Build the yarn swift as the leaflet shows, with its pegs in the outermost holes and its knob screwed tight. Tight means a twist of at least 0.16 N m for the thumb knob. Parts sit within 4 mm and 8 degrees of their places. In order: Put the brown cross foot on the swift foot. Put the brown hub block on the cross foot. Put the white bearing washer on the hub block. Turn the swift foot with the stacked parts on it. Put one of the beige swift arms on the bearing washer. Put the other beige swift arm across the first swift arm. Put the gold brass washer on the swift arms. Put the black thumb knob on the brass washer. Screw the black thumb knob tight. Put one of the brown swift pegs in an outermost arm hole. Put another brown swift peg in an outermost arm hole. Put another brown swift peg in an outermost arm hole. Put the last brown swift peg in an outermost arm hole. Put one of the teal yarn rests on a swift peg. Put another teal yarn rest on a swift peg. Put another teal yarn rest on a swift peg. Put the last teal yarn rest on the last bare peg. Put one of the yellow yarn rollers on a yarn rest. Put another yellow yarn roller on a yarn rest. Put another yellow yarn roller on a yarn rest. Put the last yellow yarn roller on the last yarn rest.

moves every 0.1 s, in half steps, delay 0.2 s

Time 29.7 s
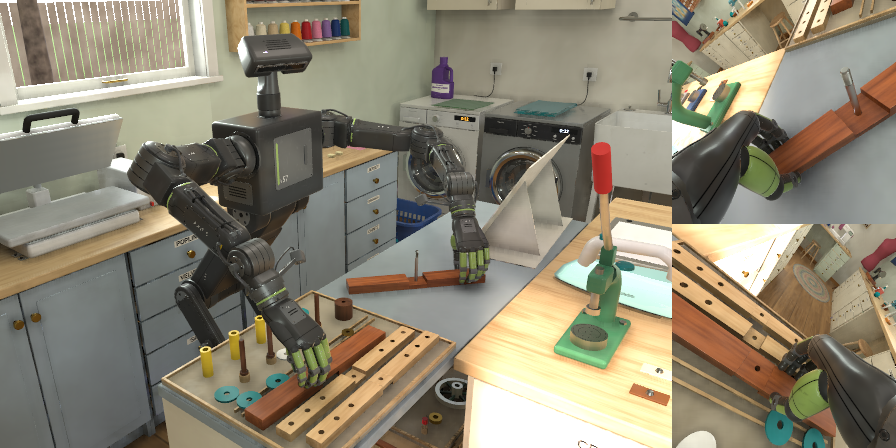C521 R484654468500600500579500438035t515524624i521573625m504574625r488571621l472573609e410576526 L574659574500600500489500599038t516480624i522427626m505427624r489428622l472430609e564600673

hold
hold
hold
hold
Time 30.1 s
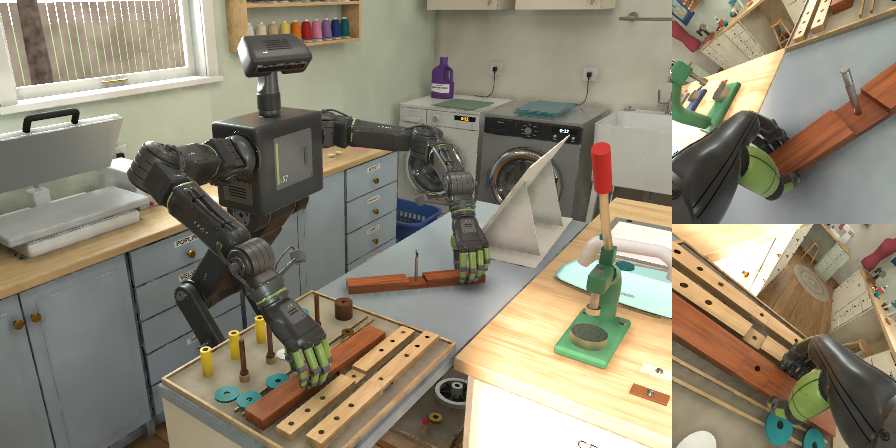C521 R484654468500600501579500438041t515519624i521575625m504575626r487575622l472577609e410576527 L574659574500600500489500599038t516480624i522427626m505427624r489428622l472430609e564600673

hold
hold
Rt500496500i500504500m500504500r500504500l500504500
R499496504
R497496505
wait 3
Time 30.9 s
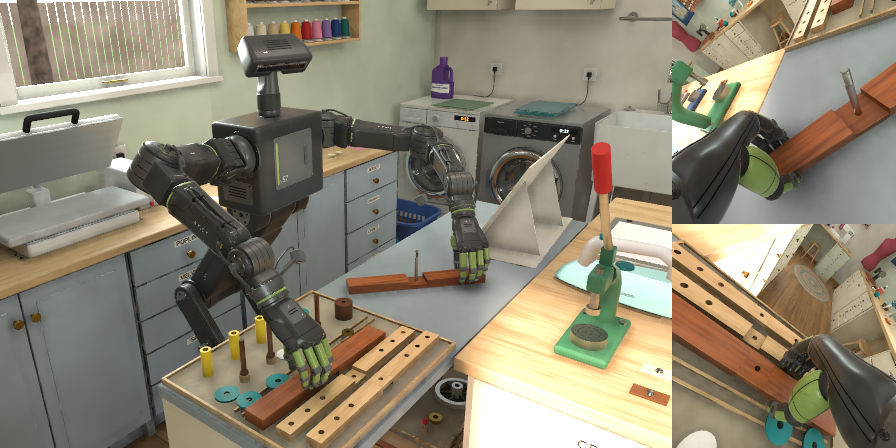C521 R484654468500600500579500438049t515515624i521579625m504579626r488579622l472581609e410576527 L575659574500600500489500599038t516480624i522427626m505427624r489428622l472430609e564600673

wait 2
R499498504
R501500504
R500502502
R500500502
R500500502
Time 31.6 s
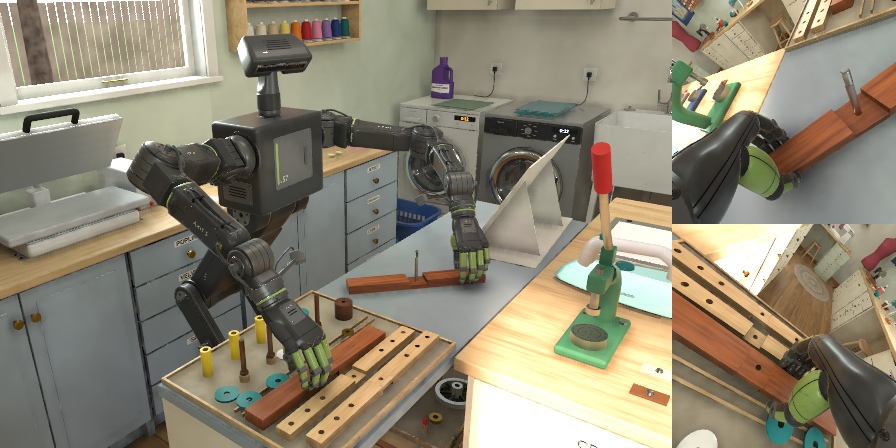C521 R484655468500600501579500438049t515515624i521579625m504579626r488579622l472581609e410576527 L575659574500600500489500599038t516480624i522427626m505427624r489428622l472430609e564600673

R501502504
R499502504
R499502504
R499504504
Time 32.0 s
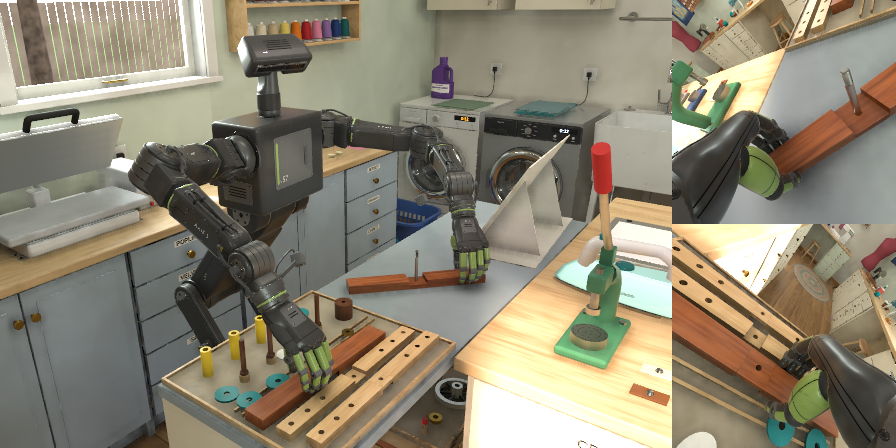C521 R484656468500600500579500438049t515515624i521579625m504579626r488579622l472581609e411576526 L575659574500600500489500599038t516480624i522427626m505427624r489428622l472430609e564600673

R499504504
Lt503457483i497530489r501507498
R499500504
hold
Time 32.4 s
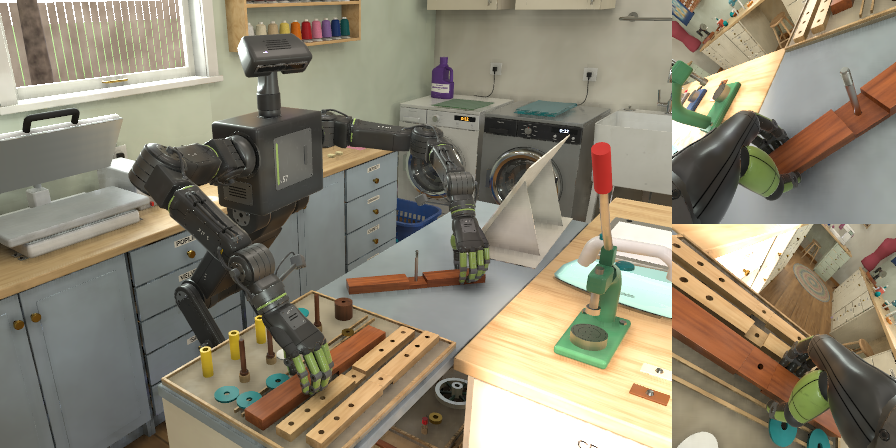C521 R484657468500600500579500438049t515515624i521579625m504579625r488579622l472581609e411577526 L574659574500600500489500599038t516480624i522427626m505427624r489428622l472430609e564600673

Li502529491r500506499
hold
Rt500506500i500495500m500495500r500495500l500496500
hold
R500498502i500495500m500498500r500495500l500496500
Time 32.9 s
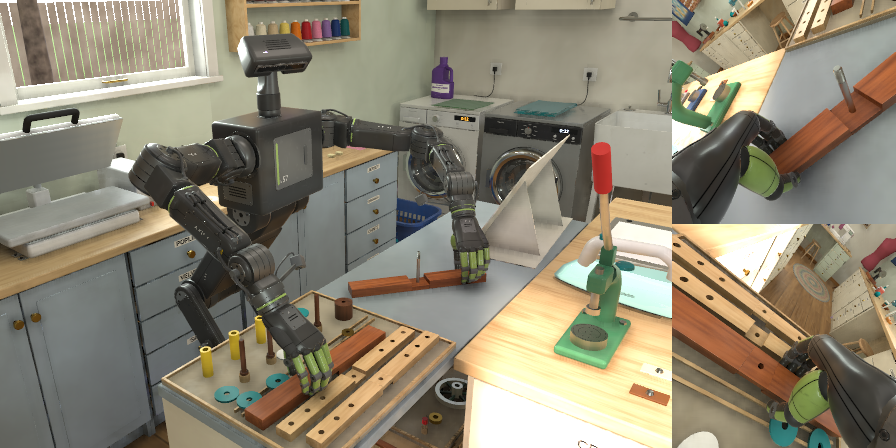C521 R484657468500600500579500438049t515515624i521579625m504578625r488579622l472581609e411577526 L575659574500600500489500599038t516479624i519427626m505427624r489429621l472430609e564600673

Rt500501500i500499500m500499500r500495500l501494500
Rt502519496i500491498m500495498
Rt503535489i499483496m500491497r500496499
Rt505543483i499478494m500488497r500494498l500499500
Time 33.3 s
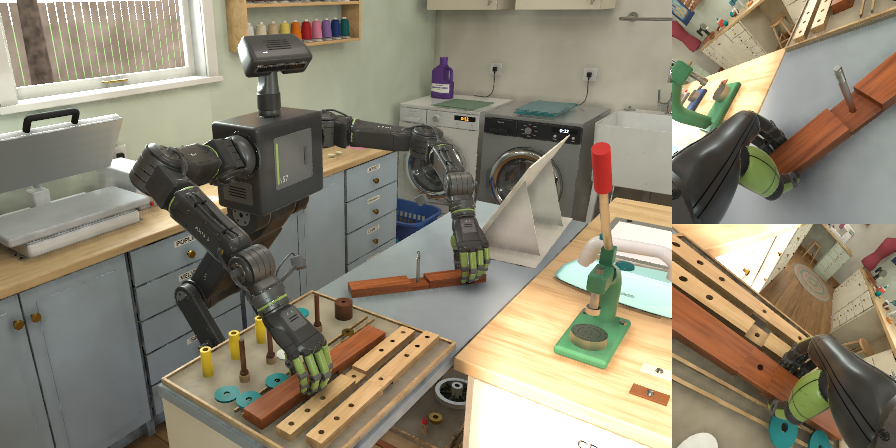C521 R484657468500600501579500438041t515518624i521575625m504575625r487573622l473574609e411577526 L575659574500600500489500599038t516479624i519427626m505427624r489429621l472430609e564600673

Rr500493498
Rt504542483i500476494m501487497l500498500
Rr501494499
hold
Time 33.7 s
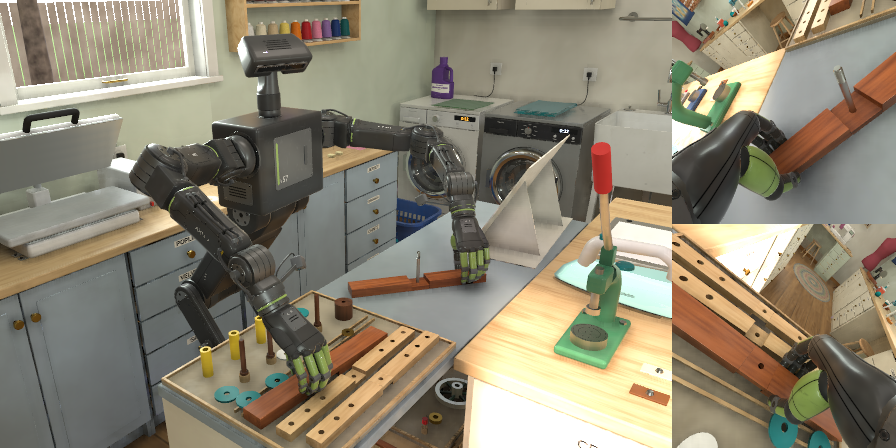C521 R484657468500600500579500438037t516522624i520575625m504574625r487573621l473572609e411577526 L575659574500600500489500599038t516479624i519427626m505427624r489429621l472430609e564600673

hold
hold
Lt502458483i501530490
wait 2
L499498504t502460485i502527491m500508497r500505499
Lt500467489i502523493m500506498r500504499
Lt499472492i501521495m500505499
L498498502t499475493i500519495m500504499r500503500
Lt499477494i500518495
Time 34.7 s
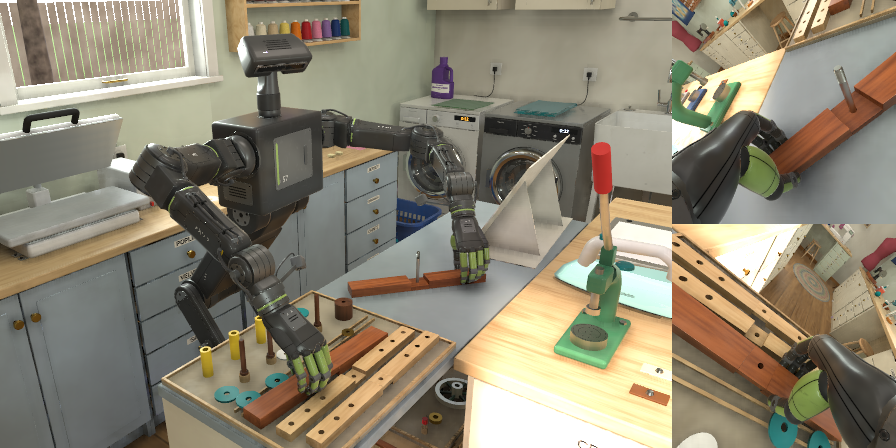C521 R484657468500600500579500438037t516522624i521575625m504574625r488573622l473571609e411577526 L574659574500600500489500599038t516479624i520427626m505427624r489429621l472430609e565600673

Lt499479495i500517496m500503499
Rt502542483m500487496 Lt499480495i500516496
Lt498480496r499503499
Lt498481496m500502499
hold
L499498504t499481496i501515497m500502500r500502500
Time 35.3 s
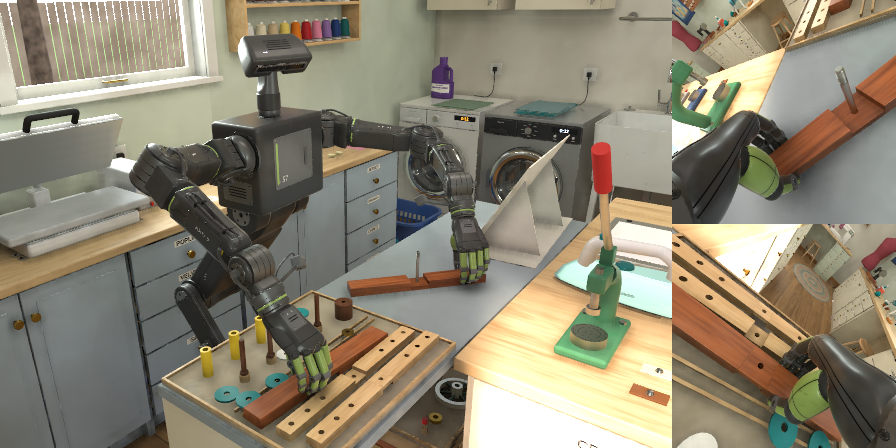C521 R484657468500600501579500438037t516522624i521575625m504574625r488573622l473571609e411577526 L574660574500600500489500599039t515481624i520427626m505427624r488429622l472430609e564600673

hold
Lm500502500
L499498504t499482497
Lr500503499
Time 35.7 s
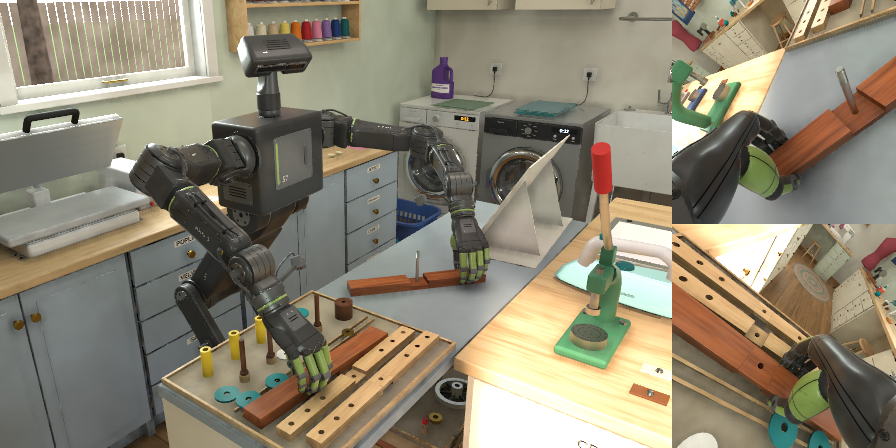C521 R484657468500600501579500438037t516522624i521575625m504574625r488573622l473571609e411577526 L574660574500600500488500599039t515481624i520427626m505427624r488428622l472430609e565600673

hold
R499492504
R501486504
R501474504
R499462504
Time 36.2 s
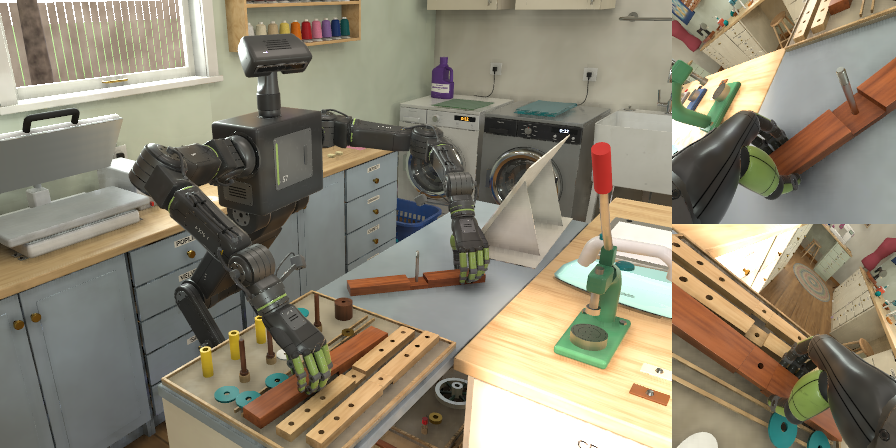C521 R484657468500600501579500438037t516522624i521575625m504574625r488573622l473571609e411577526 L574660574500600500489500599039t515481625i521427626m505427624r488428621l472430609e565600673

R499448504
R501434504t501542483
R499424506
R493422509
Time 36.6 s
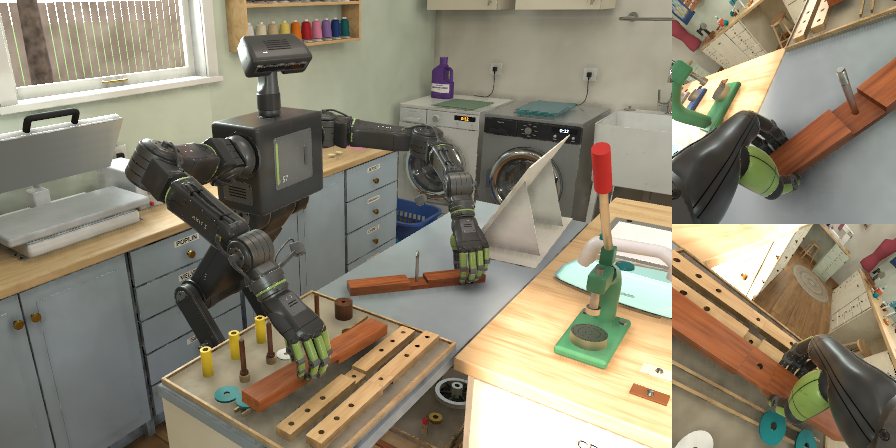C521 R484648468500600500579500438037t516522624i521575625m504574625r488573622l473571609e409574527 L574660574500600500489500599039t515481625i521427626m505427624r488428621l472430609e565600673

R485426519
R476436530
R464448540
R453464548
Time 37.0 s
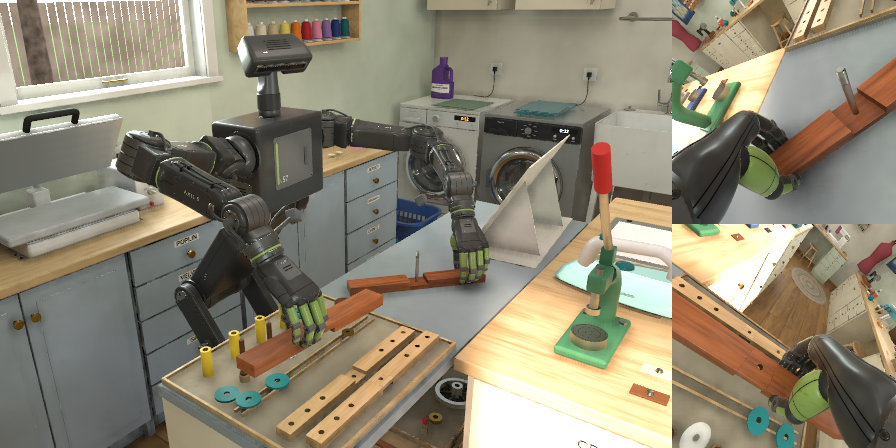C521 R482633471500600500579500438037t515522624i521574625m504574625r488573622l473571609e404570530 L574660574500600500489500599039t515481625i521427626m505427624r488428621l472430609e565600673

R451478548
R458490543
R464496540
R466496542e488664502
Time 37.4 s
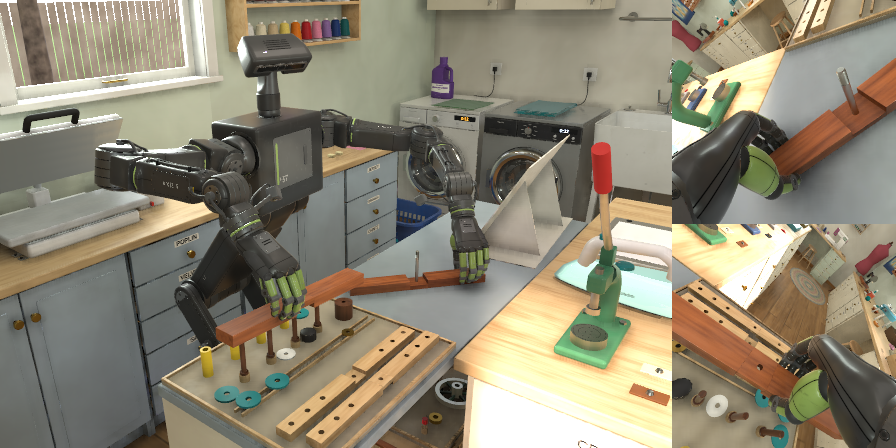C521 R472626480501600500579499438037t514522624i521574625m504574625r488573622l473571609e389576534 L574659574500600500489500599039t515481625i521427626m505427624r488428621l472430609e565600673

R466496542e509660505
R462498540
R459496549
R456494555500496502500
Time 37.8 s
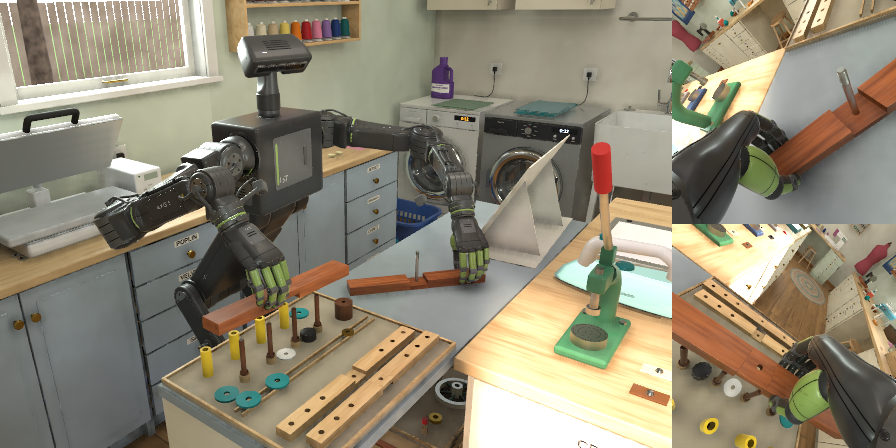C521 R466626487501600500579499438037t514522624i521574625m504574625r488573622l473571609e386607535 L574660574500600500489500599039t515481625i521427626m505427624r488428621l472430609e564600673

R475498559502492502500
R503498558502488502500
R530500550500484502500
R546502539500482502500
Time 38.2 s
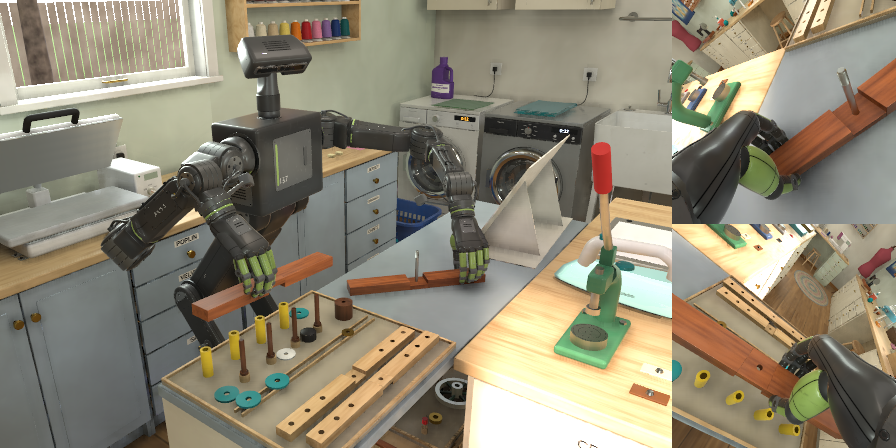C521 R459625498501600500580499440037t514522624i521574625m504574625r488574622l473571609e385622540 L574659574500600500489500599039t515481625i521427626m505427624r488428621l472430609e565601673

R554502534502482500500
R556502534502482498500
R554502536500482498500
R554500536500484500500
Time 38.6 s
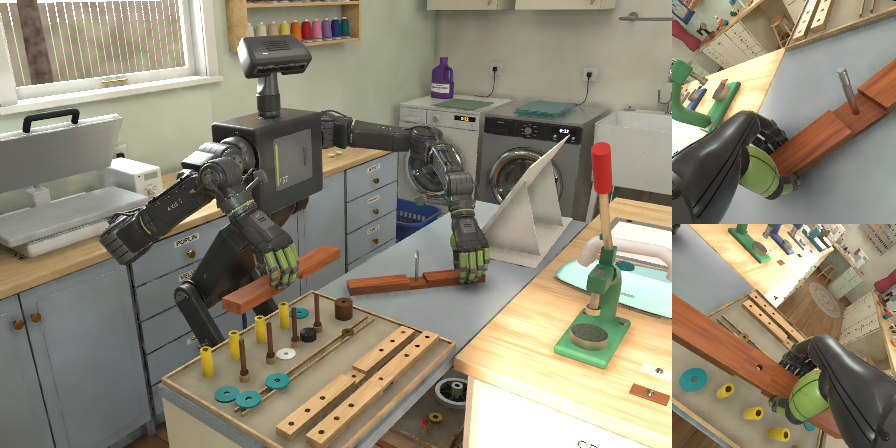C521 R469627507500600500588501453037t514522624i521574625m504574625r488574622l473571609e386617538 L574660574500600500489500599039t515481625i521427626m505427624r488428621l472430609e565600673

R552500535500484498500t504542483i499476493e513448482
R547500531502486498500e532500483
R550502533502484498500
R555502532500484498500
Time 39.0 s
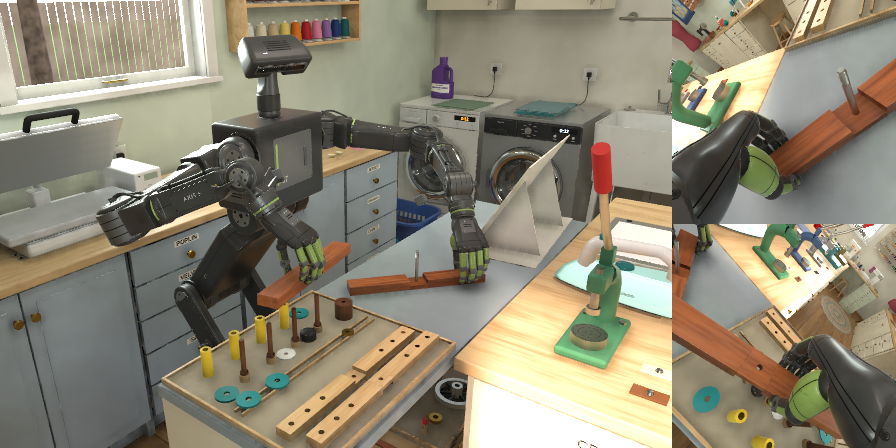C521 R481628514499600500593501464037t514522624i521574625m504574625r488573622l473571609e387605534 L574660574500600500489500599039t515481625i521427626m505427624r488428621l472430609e565600673

R556500534500484498500 Lt500481496i500514497m499501500r500501500
R554498534500482498500
R552498535500482500500
R552500535500484500500
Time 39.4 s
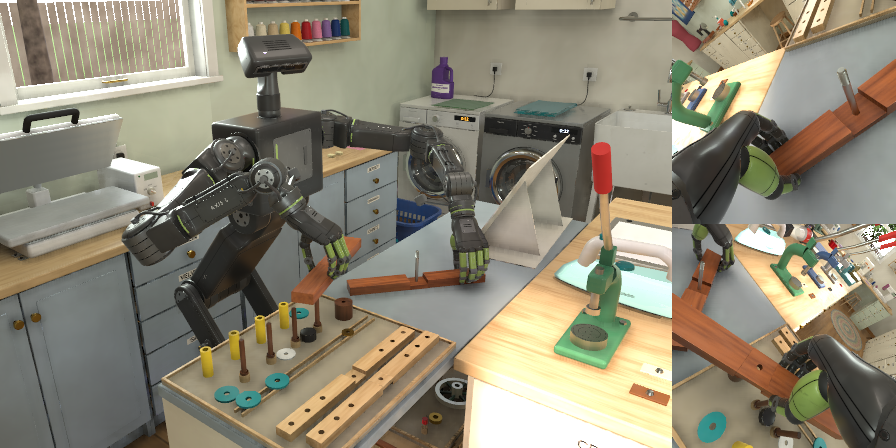C521 R493629521500600500597500476037t514522624i521574625m504574625r488573622l473571609e401614530 L574660574500600500489500599039t515481625i521427626m504427625r488428622l472430609e565600673

R552500535500484498500
R552500535502482498500
R553500532500482500500
R554500534500484500500
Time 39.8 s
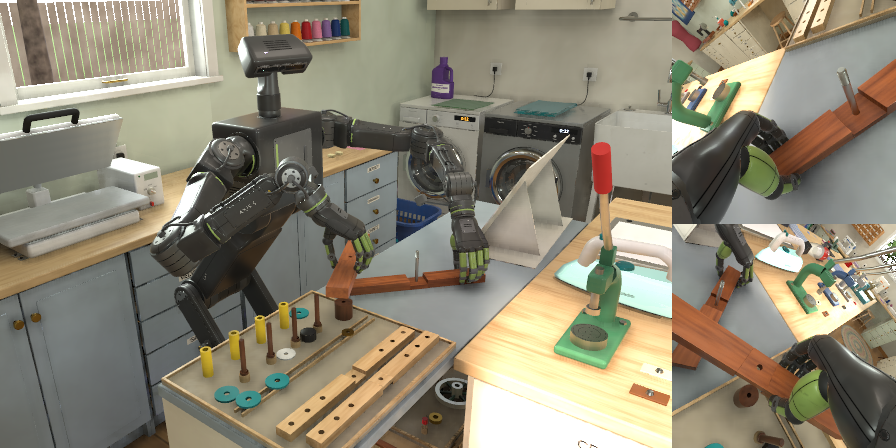C521 R503629527500600500599500487037t514522624i521574625m504574625r488573622l473571609e415620528 L574660574500600500489500599039t515481625i521427626m504427625r488428622l472430609e565600673

R554500536500484500500
R554500534500482498500
R554500534500482498500
R554500536500484500500
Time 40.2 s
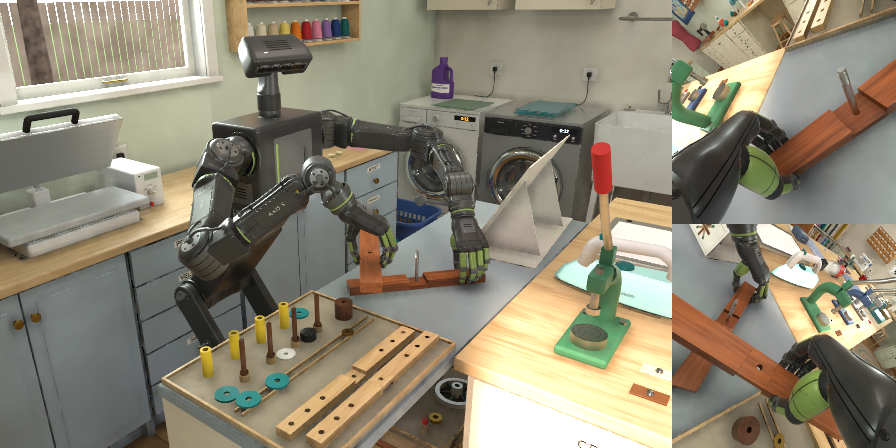C521 R517630535499600500600501503037t514522624i521574625m504574625r488573622l473571609e429622529 L574660574500600500489500599039t515481625i521427626m504427625r488428622l472430609e565600673

R557502540500486500500
R557504542500486498500
R555504542500486498500
R551502545500488500500
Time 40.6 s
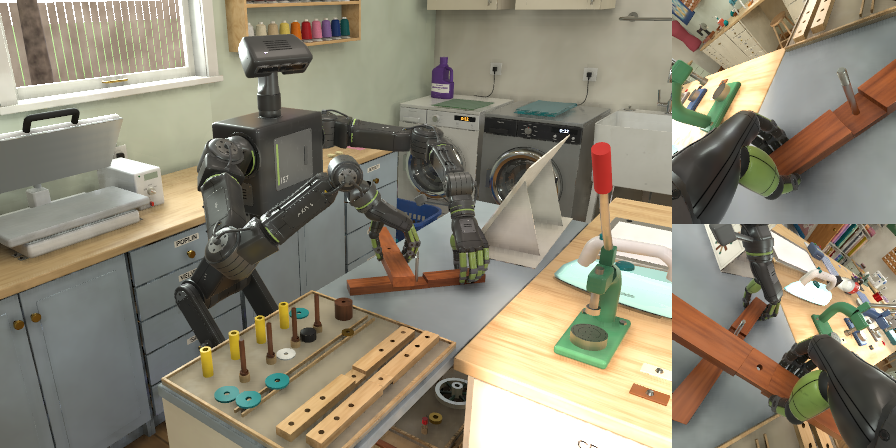C521 R530631543500600500599500515037t514522624i521574625m504574625r488573622l473571609e442623531 L574660574500600500489500599039t515481625i521427626m504427625r488428622l472430609e565600673

R549500545500490500500
R545500544500490498500
R538498539502492498500
R529500530502494500500
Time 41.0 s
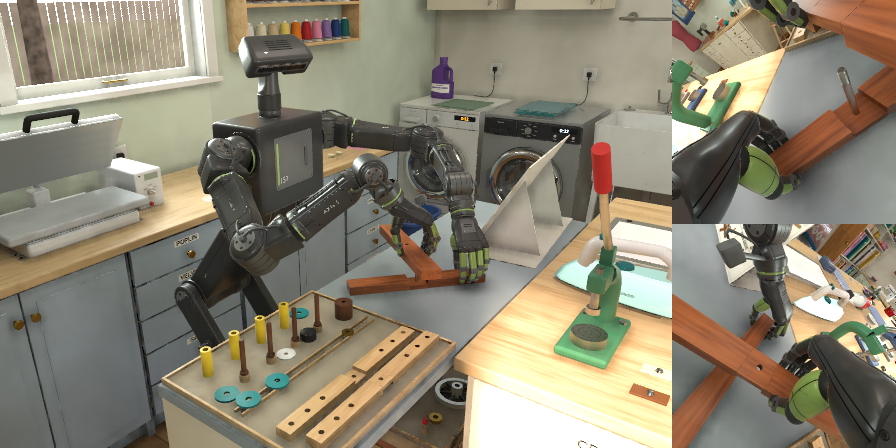C521 R542633552499600500597501524037t514522624i521574625m504574625r488573622l473571609e454623535 L574660574500600500489500599039t515481625i521427626m504426625r488428622l472430609e565600673

R522500523500496500500
R515498516500496500500
R508498511
hold
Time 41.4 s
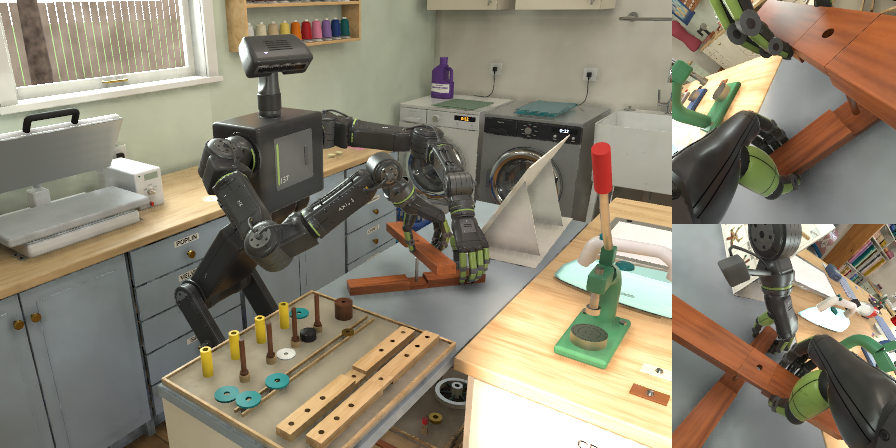C521 R548633558500600500596500528037t514522624i521574625m504574625r488573622l473571609e462623538 L574660574500600500489500599039t515481625i521427626m504426625r488428622l472430609e565600673

hold
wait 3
R498496500
hold
hold
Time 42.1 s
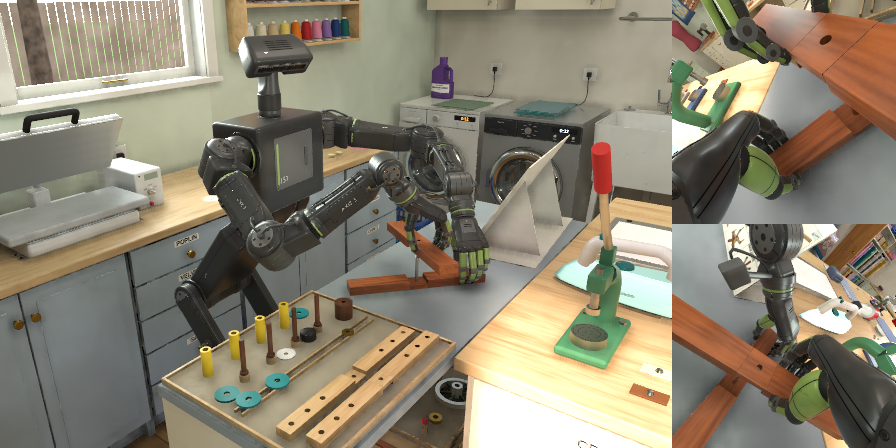C521 R549634558500600500596500529037t514522624i521574625m504574625r488573622l473571609e463623539 L574660574500600500489500599039t515481625i521427626m504426625r488428622l472430609e565600673

hold
R496502503502502500500
R494506503504504501500t505542483
R495512505508508501500 Lm501502499r500502500
R495514505512510500500
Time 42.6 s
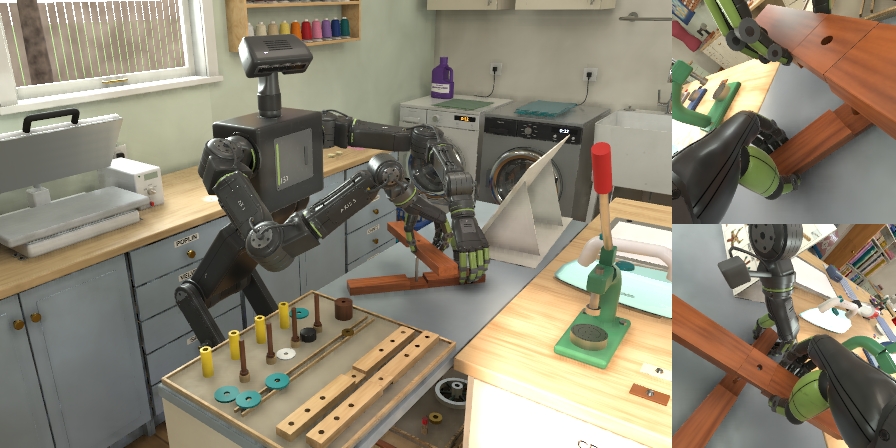C521 R548634558499600501596500528037t514522624i521574625m504574625r488573622l473571609e462623539 L574660574500600500489500599039t515481625i521427626m504426625r488428622l472430609e565600673

R495512505510508500500
R495506505506504501500
hold
R498498502
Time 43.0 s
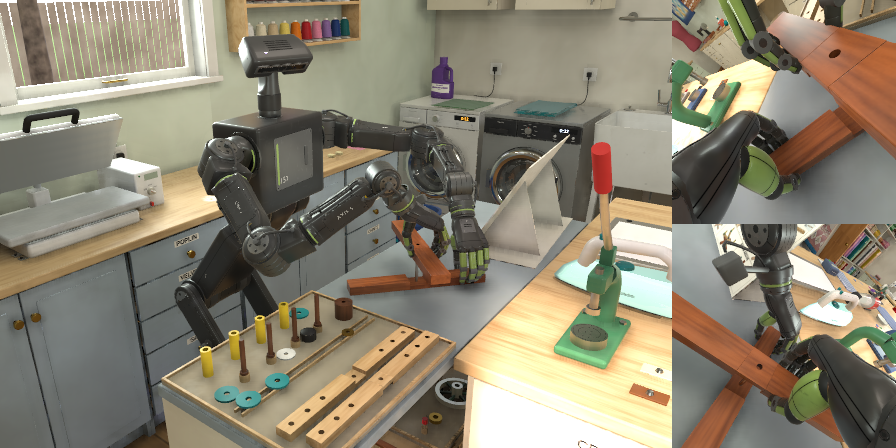C521 R547638559499600508597499522037t516522624i521574625m504574625r488573621l473571609e460627539 L574660574500600500489500599039t515481625i521427626m504427624r488428622l472430609e565600673

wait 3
R498498502
R500500502
R500500502502498500500
R498500502
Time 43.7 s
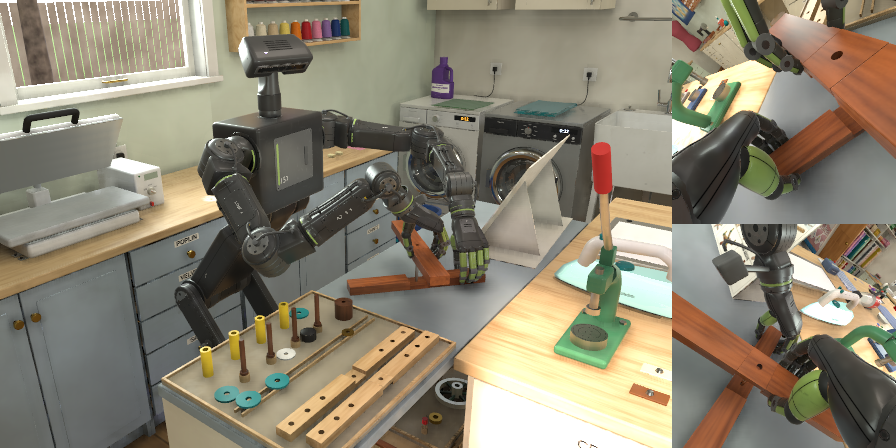C521 R547638559499600509598499522037t516522624i521574625m504574625r488573621l473571609e460627539 L574660574500600500489500599039t515481625i521427626m505426624r488428622l472430609e565600673

hold
R498500502
R500500502502498500500
R500500502
